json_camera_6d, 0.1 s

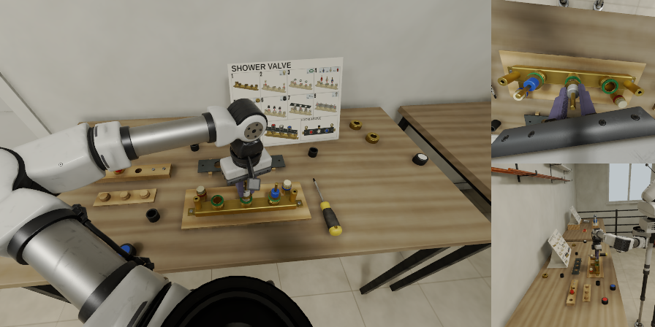R 1 71 567, 0 68 73, -92 29 -27, 21. Base. Head -6 47. Camera 563, 0 -68 -73
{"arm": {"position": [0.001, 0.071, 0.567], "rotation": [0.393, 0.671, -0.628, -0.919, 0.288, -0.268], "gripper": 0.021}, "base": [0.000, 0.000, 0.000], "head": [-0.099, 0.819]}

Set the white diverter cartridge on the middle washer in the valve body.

{"arm": {"position": [0.001, 0.074, 0.569], "rotation": [0.394, 0.671, -0.628, -0.919, 0.288, -0.268], "gripper": 0.011}, "base": [0.000, 0.000, 0.000], "head": [-0.100, 0.819]}
